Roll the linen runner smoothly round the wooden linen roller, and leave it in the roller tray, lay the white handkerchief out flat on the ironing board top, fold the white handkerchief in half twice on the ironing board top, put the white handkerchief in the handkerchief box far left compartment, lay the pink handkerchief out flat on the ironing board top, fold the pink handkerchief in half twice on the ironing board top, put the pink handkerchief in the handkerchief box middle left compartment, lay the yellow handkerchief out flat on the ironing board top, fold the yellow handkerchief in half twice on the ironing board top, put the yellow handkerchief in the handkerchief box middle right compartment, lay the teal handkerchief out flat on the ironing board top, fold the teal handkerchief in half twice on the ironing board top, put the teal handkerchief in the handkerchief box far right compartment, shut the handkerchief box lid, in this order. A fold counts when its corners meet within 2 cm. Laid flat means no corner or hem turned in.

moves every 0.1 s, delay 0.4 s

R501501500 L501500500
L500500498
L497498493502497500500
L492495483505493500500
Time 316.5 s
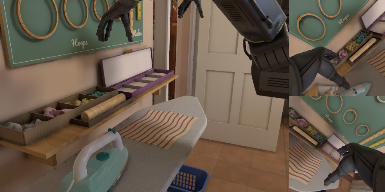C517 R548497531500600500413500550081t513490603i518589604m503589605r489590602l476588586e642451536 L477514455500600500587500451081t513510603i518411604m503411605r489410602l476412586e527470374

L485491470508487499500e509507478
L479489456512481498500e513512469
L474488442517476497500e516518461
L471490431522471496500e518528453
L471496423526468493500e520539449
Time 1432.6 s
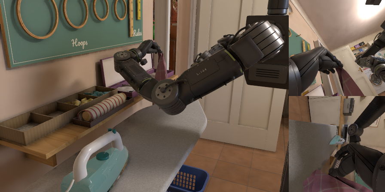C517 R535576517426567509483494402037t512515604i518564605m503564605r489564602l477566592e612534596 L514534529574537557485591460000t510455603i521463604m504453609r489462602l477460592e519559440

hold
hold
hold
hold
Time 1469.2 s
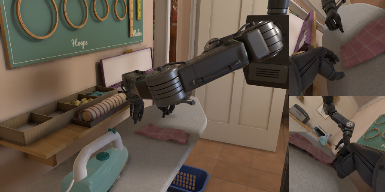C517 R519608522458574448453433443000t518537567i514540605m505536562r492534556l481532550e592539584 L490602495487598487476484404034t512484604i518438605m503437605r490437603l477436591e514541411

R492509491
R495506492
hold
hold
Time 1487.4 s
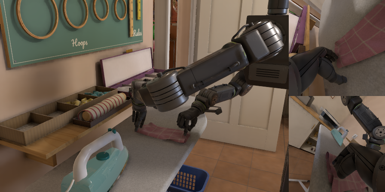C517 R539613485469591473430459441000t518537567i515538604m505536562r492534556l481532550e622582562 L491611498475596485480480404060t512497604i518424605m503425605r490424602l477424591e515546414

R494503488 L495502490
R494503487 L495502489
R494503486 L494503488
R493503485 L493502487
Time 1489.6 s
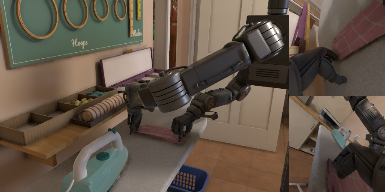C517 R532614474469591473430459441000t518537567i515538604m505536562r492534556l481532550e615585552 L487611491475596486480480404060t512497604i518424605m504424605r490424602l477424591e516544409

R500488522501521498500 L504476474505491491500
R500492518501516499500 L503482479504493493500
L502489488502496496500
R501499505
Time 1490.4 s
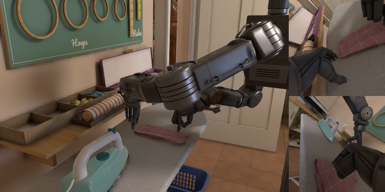C517 R532607482465593485414462466000t518537567i515538604m505536562r492534556l481532550e626590541 L488599481490599492492491401060t512497604i518424605m504424605r490424602l477424591e519538396

R498508508
R497511511501501500500 L501500500
R497512512
R497512511
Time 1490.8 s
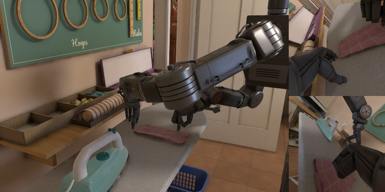C517 R532607482465593486413462468000t518537567i515538604m505536562r492534556l481532550e626591540 L488599480490599492493491401060t512497604i518424605m504424605r490424602l477424591e519538396

R498512509
R498512507500500501500
R499511505
R500511503
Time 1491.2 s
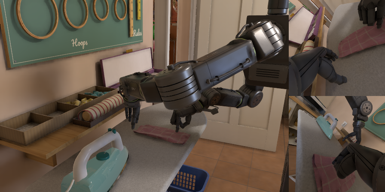C517 R531609485465593487413463468000t518537567i515538604m505536562r492534556l481532550e626590542 L488599480490599492493491401060t512497604i518424605m504424605r490424602l477424591e519538396

R500510502
hold
hold
hold
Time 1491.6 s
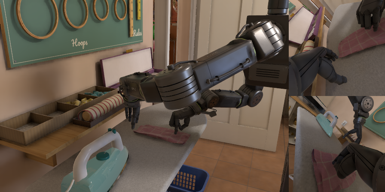C517 R530613487464593487413462468000t518537567i515538604m505536562r492534556l481532550e627590543 L488599480490599492493491401060t512497604i518424605m504424605r490424602l477424591e519538396

hold
R501502500
R499504499
R497507499
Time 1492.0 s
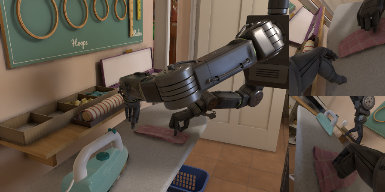C517 R530615488464592487413462468000t518537567i515538604m505536562r492534556l481532550e627590543 L488599480490599492493491401060t512497604i518424605m504424605r490424602l477424591e519538396

R497507499
hold
R500504500
R501503500
hold
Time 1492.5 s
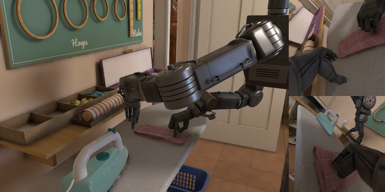C517 R529616487464592487413462468000t518537567i515538604m505536562r492534556l481532550e627590543 L488599480490599492493491401060t512497604i518424605m504424605r490424602l477424591e519538396

hold
R504502498i499503501
R507502496
R510502495i499504501
R512502494i499504501
R513502494i499504501
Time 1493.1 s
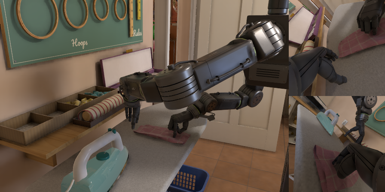C517 R529617487464592487413462468000t518537568i515537604m505536562r492534556l481532550e627590542 L488599480490599492493491401060t512497604i518424605m504424605r490424602l477424591e519538396

R513502494i499503501
R513502494
R513502494
R513502494i500499499
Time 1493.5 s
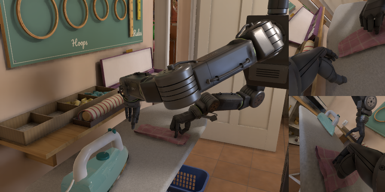C517 R531617486464592487413462468000t518537567i514541605m505536562r492534556l481532550e629590542 L488599480490599492493491401060t512497604i518424605m504424605r490424602l477424591e519538396

R513502494i500497499
R512502494i501495499
R512502494
R512502494i501494498
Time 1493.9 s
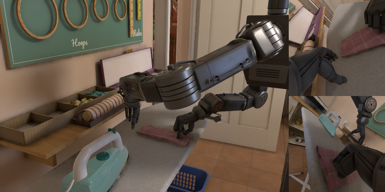C517 R534617484464592487413462468000t518537567i514545606m505536562r492534556l481532550e632591540 L488599480490599492493491401060t512497604i518424605m504424605r490424602l477424591e519538396

R513502494
R513502494i501495498
R513502494
hold
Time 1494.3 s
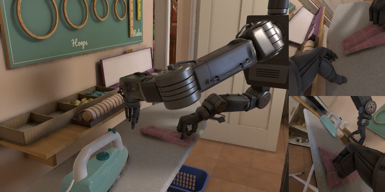C517 R538617483464592487413462468000t518537567i514543605m505536562r492534556l481532550e635591539 L488599480490599492493491401060t512497604i518424605m504424605r490424602l477424591e519538396

Ri500497499
hold
Ri500498499
Ri500499499
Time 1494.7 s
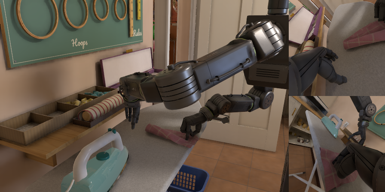C517 R541617481464592487413462468000t518537567i515538604m505536562r492534556l481532550e638591538 L488599480490599492493491401060t512497604i518424605m504424605r490424602l477424591e519538396

hold
hold
hold
R500502500
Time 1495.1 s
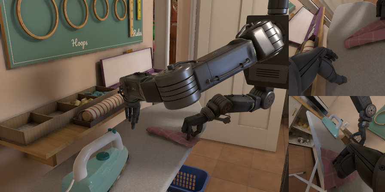C517 R542617481464592487413462468000t518537567i515539604m505536562r492534556l481532550e639591537 L488599480490599492493491401060t512497604i518424605m504424605r490424602l477424591e519538396

R497502502
R494501503
R491501505i500499499
R489502506
R489502507i500501500
R489501506i500502500
R489501506i499503500
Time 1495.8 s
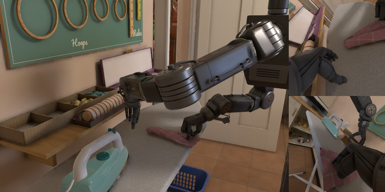C517 R541616481464592487413462468000t518537568i515537603m505536562r492534556l481532550e638591538 L488599480490599492493491401060t512497604i518424605m504424605r490424602l477424591e519538396

R489502506i499504501
R489502506i499504501
R489502506i499505501
R489501506i499505501
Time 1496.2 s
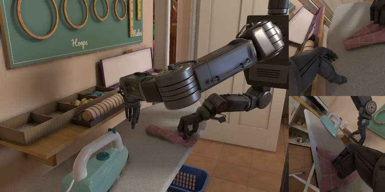C517 R538616483464592487413462468000t518536568i515536603m505536562r492534556l481532550e635591539 L488599480490599492493491401060t512497604i518424605m504424605r490424602l477424591e519538396

R489501506i499506501
R489502506i499506501
R490502506i499507501
R489501506i499508501
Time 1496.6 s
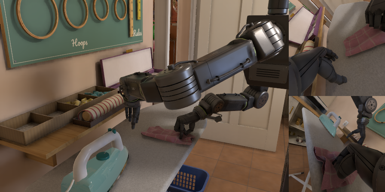C517 R534617484464592487413462468000t518536568i515537604m505536562r492534556l481532550e632591540 L488599480490599492493491401060t512497604i518424605m504424605r490424602l477424591e519538396

R490501506i499508502
Ri498509502
hold
hold
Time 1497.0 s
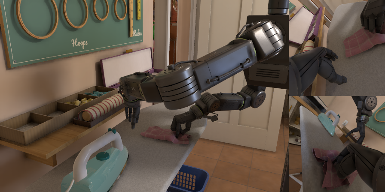C517 R531617486464592487413462468000t518537567i515539604m505536562r492534556l481532550e629591541 L488599480490599492493491401060t512497604i518424605m504424605r490424602l477424591e519538396

hold
hold
Ri499505500
R503502499i499504500
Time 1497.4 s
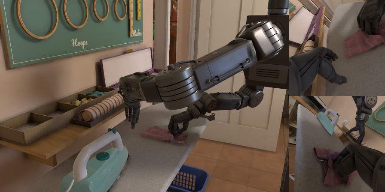C517 R529617487464592487413462468000t518537567i514543605m505536562r492534556l481532550e627590542 L488599480490599492493491401060t512497604i518424605m504424605r490424602l477424591e519538396

R506502497i499504500
R509502496
R510501495i499503500
R511501495i500502500
R511502495i500501500
R511502495i500501499
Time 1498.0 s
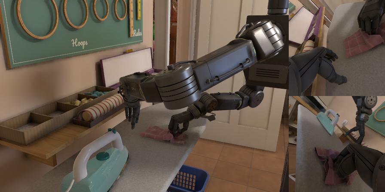C517 R529617487464592487413462468000t518537567i514545606m505536562r492534556l481532550e628590542 L488599480490599492493491401060t512497604i518424605m504424605r490424602l477424591e519538396

R511502495i500500499
R512502495i500500499
R512502495
R509502496i500500499
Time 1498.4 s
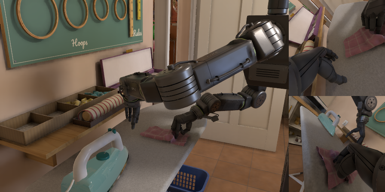C517 R532617486464592487413462468000t518537567i514545606m505536562r492534556l481532550e630591541 L488599480490599492493491401060t512497604i518424605m504424605r490424602l477424591e519538396

hold
hold
hold
hold
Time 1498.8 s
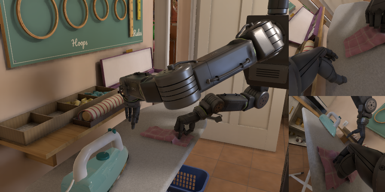C517 R535617484464592487413462468000t518537567i514543605m505536562r492534556l481532550e633591540 L488599480490599492493491401060t512497604i518424605m504424605r490424602l477424591e519538396

R501500500 L503500496499497497500
R501498500 L505499493498494493500
R501496500 L509498490498491491500
R501494500 L512499489497489489500
R501493500 L516499488497489489500
R501493501i500501501 L518500488497489489500
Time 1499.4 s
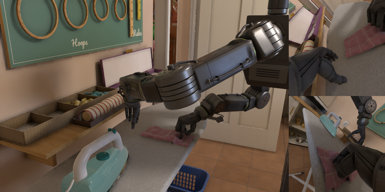C517 R536617484464592487413462468000t518537567i514543605m505536562r492534556l481532550e634591539 L488599480491599491493491401060t512497604i518424605m504424605r490424602l477424591e519538396

R502494502498499499500 L522500488498488490500
R503494504496498498500i500499500 L524501487499486490500e508491484
R504494507494496497500i500499500 L530502488500485491500
R506493510492496497500 L534504488501484491500
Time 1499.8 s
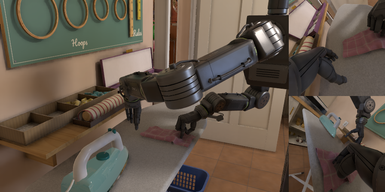C517 R536615484464592487413462468000t518537567i514540605m505536562r492534556l481532550e634591539 L491598477502599488502488401060t512497604i518424605m504424605r490424602l477424591e520537394

R507493513492496497500 L538506487501484491500
R509493516492496496500 L541509486501484491500
R511493520492496496500 L544510484500484491500
R511494521493496496500 L544510485500485492500
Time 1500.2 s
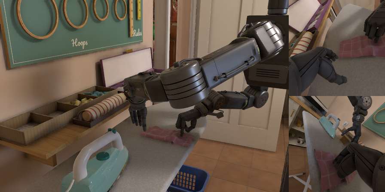C517 R537613484466593484413462468000t518537567i514540605m505536562r492534556l481532550e633591542 L498598473514598488514486402060t512497604i518424605m504424605r490424602l477424591e522535390

R509496517494497498500 L534507489500489494500
L521504493
hold
hold
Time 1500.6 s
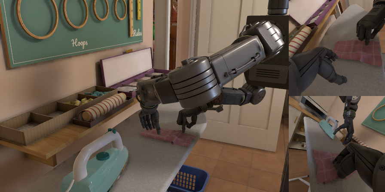C517 R539611488470592474413463467000t518537567i514540605m505536562r492534556l481532550e633588550 L510600469525597492530485406060t512497604i518424605m504424605r490424602l477424591e527532383

hold
hold
R504501505500496505500
R507502509500492510500
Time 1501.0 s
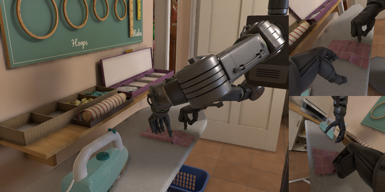C517 R541609492473591469413463467000t518537567i514540605m505536562r492534556l481532550e634586557 L519602466530595495538483409060t512497604i518424605m504424605r490424602l477424591e530531379

R509502513499489514500
R510502513499488516500
R509502512498487517500
R509503511498487517500
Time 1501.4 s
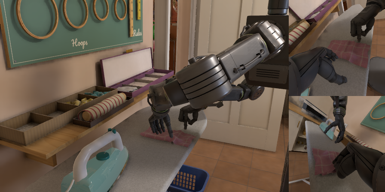C517 R541609493472591468415461465000t518537567i514540605m505536562r492534556l481532550e634586557 L519602466530595495538483409060t512497604i518424605m504424605r490424602l477424591e530530379

R507504510498487517500
R507505509498488516500
R505507508499491512500
R505509507
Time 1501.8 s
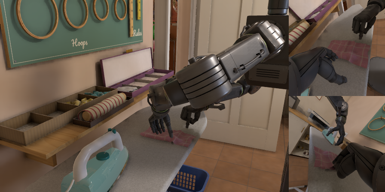C517 R544609496461585463427448455000t518537567i514540605m505536562r492534556l481532550e637581567 L519602466530595495538483409060t512497604i518424605m504424605r490424602l477424591e530530379

R504513504
R505515502
R504513500
hold
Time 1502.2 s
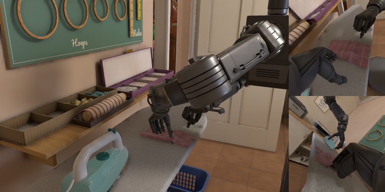C517 R545610499453577457442436449000t518537567i514540605m505536562r492534556l481532550e634573576 L519602466530595495538483409060t512497604i518424605m504424605r490424602l477424591e530530379

hold
R501502500
hold
hold
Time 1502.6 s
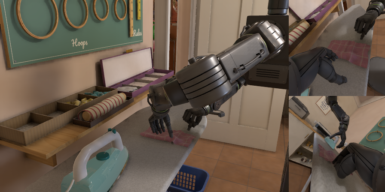C517 R546614499453576456444436448000t518537567i514540605m505536562r492534556l481532550e633572577 L519602466530595495538483409060t512497604i518424605m504424605r490424602l477424591e530530379

hold
R498497497502501497500 L510502499497501505500
R495493494504501495500 L520503498495502511500
R494490491506502493500 L527505496492503515500
R493488490507502492500 L529505496491503518500
R494490491507502491500 L528506497491504518500
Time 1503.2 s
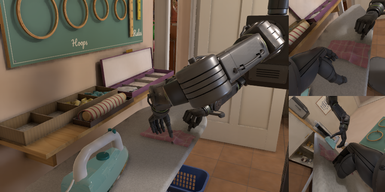C517 R546615499453577457444436448000t518537567i514540605m505536562r492534556l481532550e633572577 L519602466530595495538483409060t512497604i518424605m504424605r490424602l477424591e530531379

R494492491507502491500 L526506498491504519500
R494495492508502491500 L523507501491504519500
R495497492508502492500 L518507503492503518500
R495499493 L514508505494502513500
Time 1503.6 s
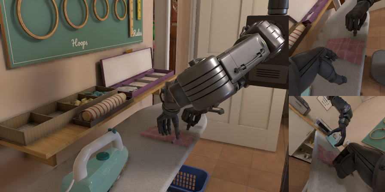C517 R544612497458582462438443445000t518537567i514540605m505536562r492534556l481532550e632574575 L526603465516598486538481409060t512497604i518424605m504424605r490424602l477424591e531531379

R496502494503501497500 L511509506
R497506494 L509511506
R497509494 L507513505
R498511494 L506515504
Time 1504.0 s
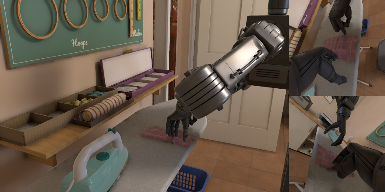C517 R543610495465589469432454443000t518537567i514540605m505536562r492534556l481532550e629577572 L532605465496597477538480410060t512497604i518424605m504424605r490424602l477424591e530537381

R498511494 L505515503
R499509496 L504512502
hold
R500503499
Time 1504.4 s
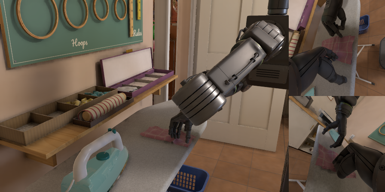C517 R541612493467590471431456442000t518537567i514540605m505536562r492534556l481532550e627578569 L534609466492596475538480410060t512497604i518424605m504424605r490424602l477424591e530542385

hold
hold
hold
R501501500
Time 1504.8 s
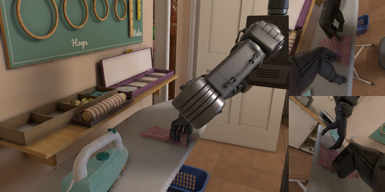C517 R541614492467590471431456442000t518537567i514540605m505536562r492534556l481532550e627579568 L535612467492596475538480410060t512497604i518424605m504424605r490424602l477424591e530545386

R502505500 L500504501
R502508500 L500507501
R502509500 L500507501
R501507499 L501506500
hold
R501504499
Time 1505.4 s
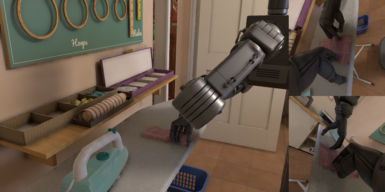C517 R541615492467590471431456442000t518537567i514540605m505536562r492534556l481532550e627579567 L535612467492596475538480410060t512497604i518424605m504424605r490424602l477424591e530545386

R501503500
hold
R501502500
hold
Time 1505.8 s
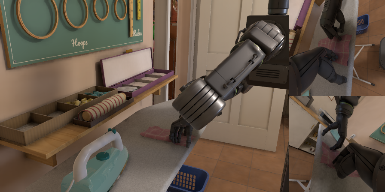C517 R541616492466590471431456442000t518537567i514540605m505536562r492534556l481532550e627580567 L535614467491596475538480410060t512497604i517425605m504424605r490424602l477424591e530546386

R503502498 L503502498
R505502497 L505502497
R508502496 L508502496i501500500
R509502496 L509501496
R509503496 L510501496
R509503495 L509502495
R509503496i500497499 L509502495
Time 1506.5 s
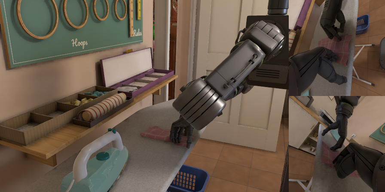C517 R542616491466590471431456442000t518537567i514541605m505536562r492534556l481532550e627580567 L536614467491597475538480410061t512497604i517423605m504424605r490424602l477424591e530546386

R510503495 L509502495i501502500
R510503495i501496499 L510501495
R510503495 L510501495
R510503496i501495498 L509502495i501502500
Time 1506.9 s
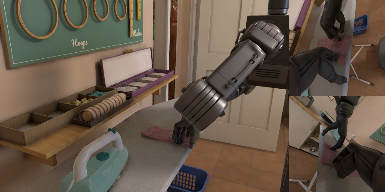C517 R544617490466590471431456442000t518537567i514542605m505536562r492534556l481532550e630581566 L538614466491597475538480410061t512497604i517423605m504424605r490424602l477424591e531546385

R509503496 L508502496
R507503497i501495498 L507502497
Ri501495498
Ri501494498
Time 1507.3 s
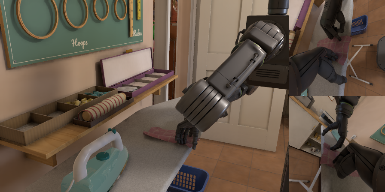C517 R547617489466590471431455442000t518537567i514542605m505536562r492534556l481532550e632581565 L541614464491596475538480410060t512497604i518424605m504424605r490424602l477424591e532546385

Li501502501
Ri501493498
Ri501494498
hold
